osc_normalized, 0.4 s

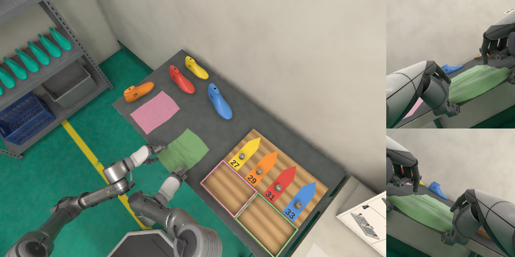R 601 124 12, 62 11 -78, 78 -7 62, 40, tips 12 12 134, 16 90 135, 7 47 81, -11 43 72. L 613 258 13, 59 -23 -78, -79 8 -61, 40, tips 12 -12 134, 16 -89 136, 6 -47 80, -11 -43 71. Base. Camera 536 -105 978, 26 31 -91, 65 -76 -7

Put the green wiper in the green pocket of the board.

[-0.015, -0.001, 0.066, 0.000, 0.000, 0.000, 0.22, 0.000, 0.000, 0.000, 0.000, 0.000, 0.000, 0.000, 0.000, 0.000, 0.000, 0.000, 0.000, -0.011, 0.000, 0.059, 0.000, 0.000, 0.000, 0.24, 0.000, 0.000, 0.000, 0.000, 0.000, 0.000, 0.000, 0.000, 0.000, 0.000, 0.000, 0.000, 0.000, 0.000, 0.000]
